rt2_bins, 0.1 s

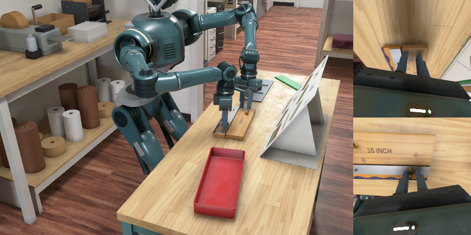R 467 -220 48, 0 0 -100, 41 -91 0, 20. L 480 -32 38, 3 -21 -98, 99 -10 5, 22. Base. Camera 991 -1451 760, -46 76 -46, 86 50 -3

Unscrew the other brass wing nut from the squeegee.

0 128 128 128 128 128 128 255 128 128 128 128 128 128 203 128 128 128
